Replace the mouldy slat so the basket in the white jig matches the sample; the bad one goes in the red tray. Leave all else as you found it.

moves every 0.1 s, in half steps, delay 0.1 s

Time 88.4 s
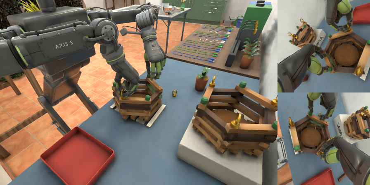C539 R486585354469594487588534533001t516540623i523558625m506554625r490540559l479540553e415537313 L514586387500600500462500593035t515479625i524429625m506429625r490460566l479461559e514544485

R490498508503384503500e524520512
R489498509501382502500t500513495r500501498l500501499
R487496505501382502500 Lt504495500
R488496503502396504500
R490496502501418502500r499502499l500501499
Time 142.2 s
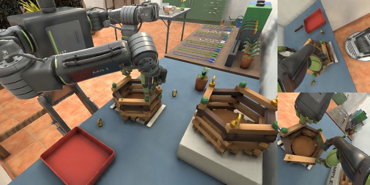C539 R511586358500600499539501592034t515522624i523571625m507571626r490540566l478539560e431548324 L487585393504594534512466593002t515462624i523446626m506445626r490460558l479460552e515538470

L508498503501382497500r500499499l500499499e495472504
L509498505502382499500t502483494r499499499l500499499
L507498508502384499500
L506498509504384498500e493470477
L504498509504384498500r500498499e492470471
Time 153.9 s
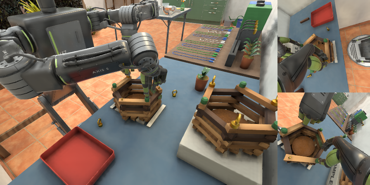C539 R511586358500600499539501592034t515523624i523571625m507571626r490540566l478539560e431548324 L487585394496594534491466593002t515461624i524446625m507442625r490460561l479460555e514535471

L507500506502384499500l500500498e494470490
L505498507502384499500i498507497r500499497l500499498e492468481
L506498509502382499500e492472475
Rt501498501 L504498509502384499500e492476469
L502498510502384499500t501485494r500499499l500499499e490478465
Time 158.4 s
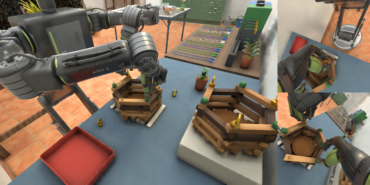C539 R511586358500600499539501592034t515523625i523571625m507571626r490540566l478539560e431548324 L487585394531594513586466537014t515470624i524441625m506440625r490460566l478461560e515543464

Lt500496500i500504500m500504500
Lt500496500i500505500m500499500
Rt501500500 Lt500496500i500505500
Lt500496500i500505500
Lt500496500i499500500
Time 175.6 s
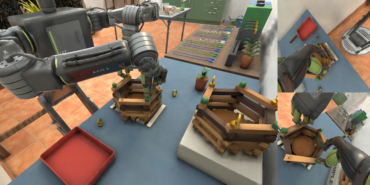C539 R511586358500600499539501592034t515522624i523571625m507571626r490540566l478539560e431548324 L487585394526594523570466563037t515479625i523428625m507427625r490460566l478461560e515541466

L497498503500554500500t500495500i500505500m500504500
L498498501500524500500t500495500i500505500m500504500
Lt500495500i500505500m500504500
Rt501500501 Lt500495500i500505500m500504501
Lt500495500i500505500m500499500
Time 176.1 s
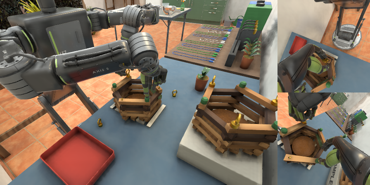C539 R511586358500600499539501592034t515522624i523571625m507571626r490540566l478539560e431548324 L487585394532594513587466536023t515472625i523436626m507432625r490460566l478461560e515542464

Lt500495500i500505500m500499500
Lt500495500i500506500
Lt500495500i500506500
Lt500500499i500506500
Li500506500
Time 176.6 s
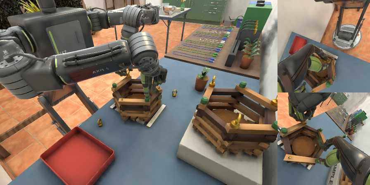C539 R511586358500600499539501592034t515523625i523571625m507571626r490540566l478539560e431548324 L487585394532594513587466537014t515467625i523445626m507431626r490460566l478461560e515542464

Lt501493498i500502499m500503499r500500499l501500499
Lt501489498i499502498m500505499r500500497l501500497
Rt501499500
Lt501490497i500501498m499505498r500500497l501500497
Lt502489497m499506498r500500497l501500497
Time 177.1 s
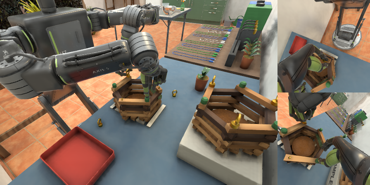C539 R511586358500600499539501592034t515522625i523571625m507571626r490540566l478539560e431548324 L488585394532594513587466537009t514464624i523449625m507432626r490460563l479461557e515542464

Lt503488497i499503499m500507498
Lt503488496i499504498r500500497l500500498
Lt504487496i499505498m500507498l500500498
Lt504486495i499506498m499508497r500499497l500500498
Ll500499498
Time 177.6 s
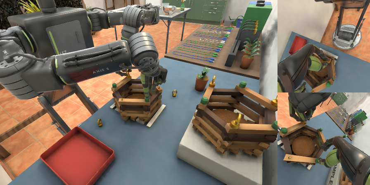C539 R511586358500600499539501592034t515522624i523571625m507571626r490540566l478539560e431548324 L488585394531594513587466537004t513461624i523449624m506434625r490460559l479461553e515543464

L498498501500486500500t505486495m500509497r500499498e499490503
L500498500500460500500i498506497r500499499l500499499
Rt500499500 L501496497502430499500
L501496497502402499500
L504496498499388498500t505486495r499499499l500499499
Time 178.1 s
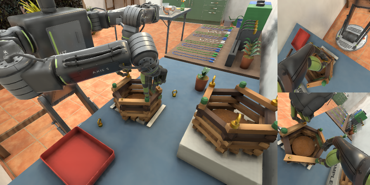C539 R511586358500600499539501592034t515522624i523571625m507571626r490540566l478539560e431548324 L488585394524594525567465566003t513460623i523450624m507435625r490459557l478459552e515540468

L504498500499382498500e496472523
L504498500500382500500
L504496500502382499500r500498499
L505496502501382497500e493466499
Rt500500501 L505498502501382497500
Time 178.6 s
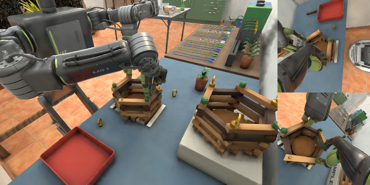C539 R511586358500600499539501592034t515522624i523571625m507571626r490540566l478539560e431548324 L488585394489594533471465589001t514459623i523450624m507435625r490457556l478458551e514532472

L502496504502384499500
L503496503502384499500t503489496i499505499
Rt501502500 L503498503501382497500e492472469
Rt501502500 L503496503501380497500
L503496503501394497500
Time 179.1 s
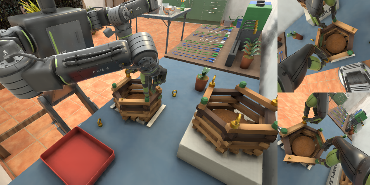C539 R511586358500600499539501592034t514522624i523571625m507571626r490540566l478539560e431548324 L488585395465594505407465514000t511456622i523451625m506442623r490457556l478458551e512526465

L503496503501414497500t505489496i499506498
L503496503501444497500t506492497i499503498m500499500r500501501l500500501
L504496500500474500500t505507501i501490501m500491502r500502504l501502502
L506496500500492500500t505524503i501475502m500482503r500502507l501502505
Lt505529502i501473501m500481502r500502508l501502507
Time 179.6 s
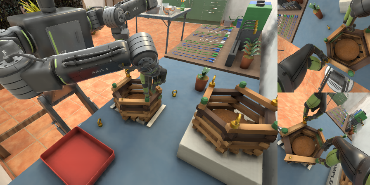C539 R510586357500600499539501592033t514523624i523571625m507571626r490540566l478539560e431548324 L488585395468594487413465464003t510459622i523446625m506437624r490458558l478460552e511525461

Lt505526501i500478500
Rt502500500 Lt502514500i500490499r500501503l500500503
Lt500503500i500497500r500500502l500500502
Lr500500501
Rt501500501 Lt499497500
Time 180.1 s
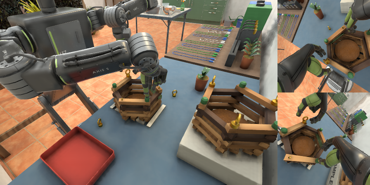C539 R511586358500600499539501592034t515523624i523571625m507571626r490540566l478539560e431548324 L488585395468594487414466463051t515487624i524421626m506421625r490460566l479461560e511525461

hold
L497500499500514500500t500499500e499496503
L499500498500540500500
L500498496498570501500
L500498494498596501500
L497500493500610500500e508516531
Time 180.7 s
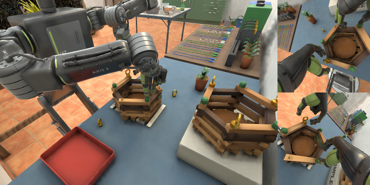C539 R511586358500600499539501592033t515523624i523571625m507571626r490540566l478539560e431548324 L488585394465594500406465500050t515486624i524421626m506421625r490460566l479461560e512527465

L495498493500614500500e508518529
L494498496498616501500e508524529
L494498496498616501500
L492498497498616501500
L492498497498616501500e506524509
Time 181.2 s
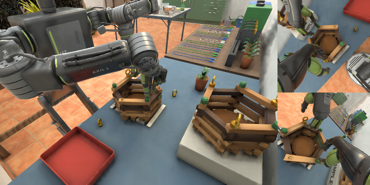C539 R511586358500600499539501592034t515522625i523571625m507571626r490540566l478539560e431548324 L488585394484594531457465583050t515486624i524421626m506421625r490460566l479461560e514533471

L491500499498616501500t500495500i500505500m500505500
L490500502500616500500
L493498503497616499500t500495500i500505500m500505500
Rt501500500 L495498504498616501500t500496500i500506500m500505500e502520478
L495498504500604500500t500496500i500506500m500505500
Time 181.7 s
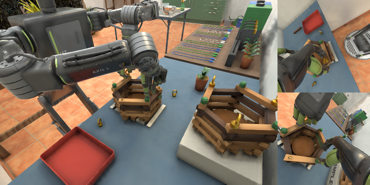C539 R511586358500600499539501592034t515523625i523571625m507571626r490540566l478539560e431548324 L487585394520594528555466576039t515481624i524426626m506426625r490460566l479461560e515539468

L495498504500584500500t500496500i500506500m500505500
L497500503500554500500t500496500i500506500m500505500
L498500501500524500500t500496500i500506500m500505500
Lt500496500i500506500m500502500
Lt500495500i500506500m500499500
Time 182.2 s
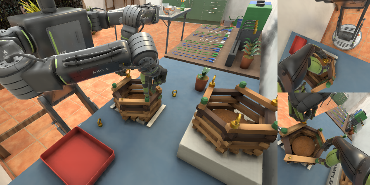C539 R511586358500600499539501592034t515523624i523571625m507571626r490540566l478539560e431548324 L487585394532594513587466536025t515475624i524436626m506433626r490460566l479461560e515542464

L501498502t500495500i500506500
Lt500495500i500506500
Lt500495500i500506500
Lt499500500i500507500
Lt500496499i499502499m500503499
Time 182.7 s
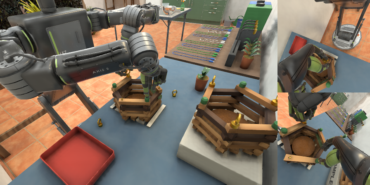C539 R511586358500600499539501592034t515522624i523571625m507571626r490540566l478539560e431548324 L487585394532594513587466537016t515469625i524446626m506432626r490460566l479461560e515542464

Lt501491497i498503497m500506498r500500498l500499498
Lt502485495i498504497m500508497r500500497l501500497
Lr500500497l501500497
Lt501486495m500508497r500500497l501499497
Lt501485495i500502499m500509497r500500497l501500498
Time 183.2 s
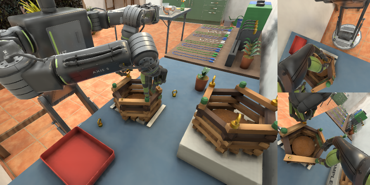C539 R511586358500600499539501592034t515522624i523571625m507571626r490540566l478539560e431548324 L488585394532594513586466537010t515467624i522451623m506433625r490460563l479461557e515542464

Li500503499r500500497l500500498
Lr500500497l500500498
Ll500500498
Lt502485495r500499497l500499498
hold
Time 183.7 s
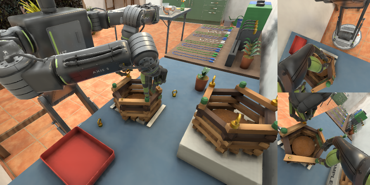C539 R511586358500600499539501592034t515522624i523571625m507571626r490540566l478539560e431548324 L488585394532594513586466537009t515467624i523452623m506433625r490460559l479460553e515542464

Rt500500501
L496498500500488500500r500499499l500499499
L497498499500464500500
L497498497500436500500e500488517
L498498496500412500500t503484495i499503498r499499499
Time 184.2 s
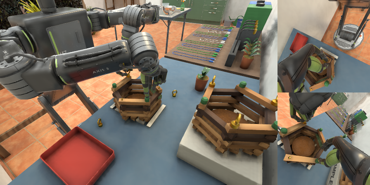C539 R511586358500600499539501592034t515522625i523571625m507571626r490540566l478539560e431548324 L488585394529594519578465553006t514466623i523452623m506438624r490459557l478459551e515540467

L498500494500398500500i499504498m500500501
Rt500501499 L500500494500394500500t503486495i499503499m500501500r500498499e497478520
Rt500501499 L506500493500394500500t503487496m500502500
L509500494500392500500
Rt501502500 L510500494499392498500e494472500
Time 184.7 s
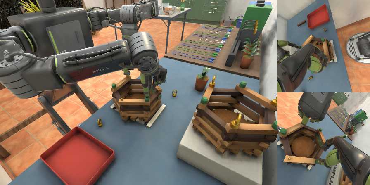C539 R510586358500600498539501592035t514522624i523571625m507571626r490540566l478539560e431548324 L487585395500594535502465594001t513463623i523452623m506442623r490457556l478459551e514535472

L511500495499392498500e492466497
Rt502502500 L509500496499392498500
L510500498501392497500
Rt503501501 L513500499501392497500
L512498502501392497500
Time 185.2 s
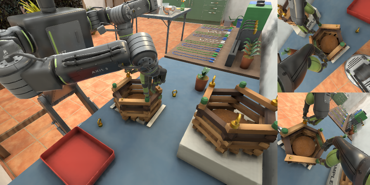C539 R510586358501600499539501592033t513523624i523571625m507571626r490540566l478539560e431548324 L487585395471594519422465552002t512464624i522453623m506443623r490457556l478459551e513528468

Rt504500501 L512500504501402497500e492478475
L513500506501422497500
L511498506501448497500
hold
Rt504498501 L510500504500492500500
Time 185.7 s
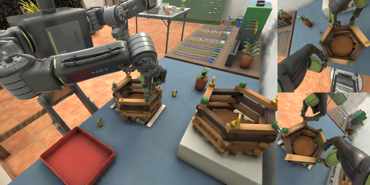C539 R510586357501600499539501592032t514524624i523571625m507571626r490540566l478539560e431548324 L487585394466594496407465490002t512465624i522453623m506443623r490457556l478459551e511524463

Lt504483494
hold
Rt504498501 L502500504500500500500
Rt504497501
Rt504497501
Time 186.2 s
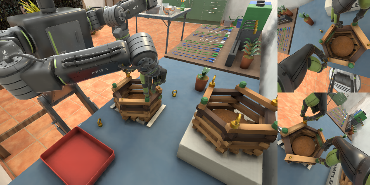C539 R510586357501600499539501592033t515524624i523571625m507571626r490540566l478539560e432548324 L486585394465593496407465489001t512464623i522452623m506443623r490457556l478459551e511524463

Lt504485495i499503499
L508500503t504486495i499502499r499500500
L510500504501498497500t503495498i501494501m500495501r500502502l500500501
L513500506t503507500i502484502m500489502r500503508l501502506
Lt503512501i501482502m500487503r500502506l501502505
Lt502511500i501480501l500501503
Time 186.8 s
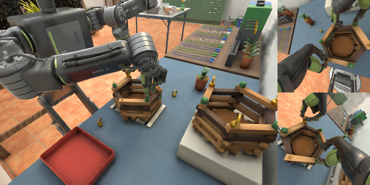C539 R511586357501600499539501592033t515523625i523571625m507571626r490540566l478539560e432548324 L488585394465594496407465489017t514471624i524443625m506435624r490459561l479460555e511525463

Rt504497500 L502498504t501508500i500484500r500500502l500500502
Rt503498500 Lt500503500i500493500m500499500r500500502
Lt500499500i499500500r500500502l500500502
Rt503499501 Li500503500r500500502l500500502
Lr500500502
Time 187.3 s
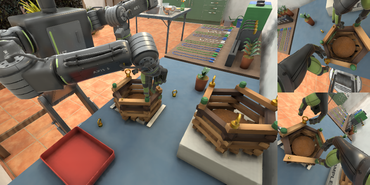C539 R511586358500600499539501592035t516521624i523571625m507571626r490540566l478539560e432548324 L488585395466594496407465488035t515478624i523427625m506429626r490459564l478461558e511524464

Rt503500501
hold
Rt502500500 L498494501
L497482499
L497472497
L495470498
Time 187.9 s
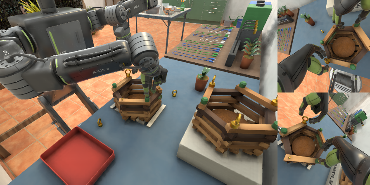C539 R511586358500600499539501592034t515522624i523571625m507571626r490540566l478539560e431548324 L488582395466594496407465488034t515477624i524428625m506429626r490459566l478461559e511523464

L496476500
L497486499
hold
Rt502500501
hold
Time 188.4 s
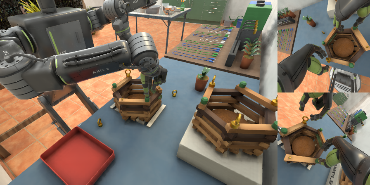C539 R511586358500600499539501592034t515522624i523571625m507571626r490540566l478539560e431548324 L488578394466594496407465488034t515477624i524428625m506429626r490459566l478461559e510521464

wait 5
Rt502500500
hold
hold
L497498497500520494500
L497498497499542487500
L495498498498558484500
L495500498496566480500e502498521
L493500499492570480500
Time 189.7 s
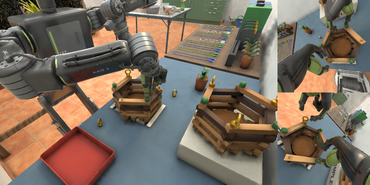C539 R511586358500600499539501592034t515522624i523571625m507571626r490540566l478539560e431548324 L487579394475597505406475521034t515477624i524428625m506429626r490459566l478461559e510521466

L494498500491572482500
L494498502489572483500
L494500502485570484500
L494504502485570489500e506532569
L496506502487572494500
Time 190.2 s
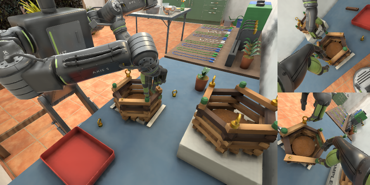C539 R511586358500600499539501592034t515522624i523571625m507571626r490540566l478539560e431548324 L487579394497600504438495578034t515477624i524428625m506429626r490459566l478460559e512528480

L496514502492574497500
Rt502501501 L498524501496570500500
L499528498498548501500
L501530497498526501500t500496500i500504500m500506499
L497530499
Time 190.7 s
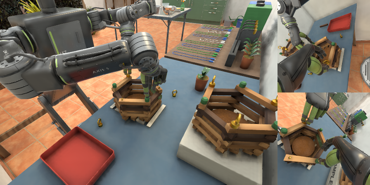C539 R511586358500600499539501592034t515522625i523571625m507571626r490540566l478539560e431548324 L487585394501600500491500600033t515477624i524428625m506429626r490459566l478460559e513538490

L498528501501502502500i500504500m500505500e501508502
L498516501t500497500i500504500m500504500
L498504501500500500500t500497500i500504500m500504500
Rt502501500 Lt500497500i500504500m500505500
Lt499496500i500504500m500504500
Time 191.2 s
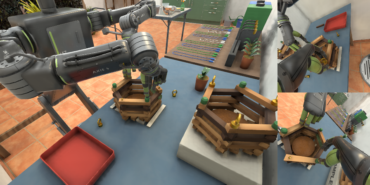C539 R511586358500600499539501592034t515522625i523571625m507571626r490540566l478539560e431548324 L487590394500600500494500600020t516472624i524435625m506438625r490459566l478460559e513539490

L499498498i500504500m500502500
Lt500496500i500504500m500499500
Lt500496500i500504500
Lt500501500i500504500
Li500505500
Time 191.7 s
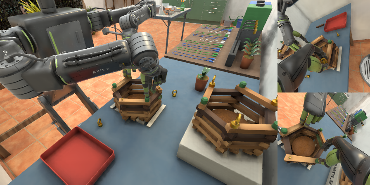C539 R511586358500600499539501592034t515522625i523571625m507571626r490540566l478539560e431548324 L487590394500600500494500600013t515468624i524441625m506438625r490459566l478460559e513539490

Rt502501500 Lt500498500i499500500m500501500
Lt501493499i499501499m500503499r500500499l501500499
Li499501499r500500497l501500497
Lt500493498i500503499m500503499
Lt500493498m500504499r500500497l500500497
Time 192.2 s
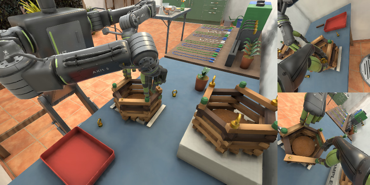C539 R511586358500600499539501592034t515522624i523571625m507571626r490540566l478539560e431548324 L487590394500600500494500600011t515467624i524443625m506439625r490460563l479460557e513539490

Lt500492498i499504499r500500497
Rt502501500 Lt500491497m500504498l500500498
Lr500500497l501499498
L497498499500496500500l501499498
L499498498500478500500i499504498r500499497l500499498
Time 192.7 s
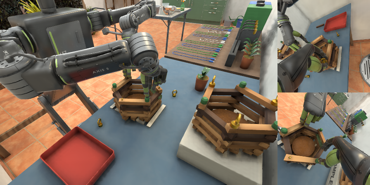C539 R511586358500600499539501592034t515522624i523571625m507571626r490540566l478539560e431548324 L487590394500600500492500600010t515466624i523443625m506440625r490460559l479460554e513539490

L499498498501458497500l500500498
L500500500501434497500r500499498l500499498
L500498500502416499500t501491498m499505498
L502498499502410499500r499499499l500499499
L502498499502408499500t502491498m500506498e500474403
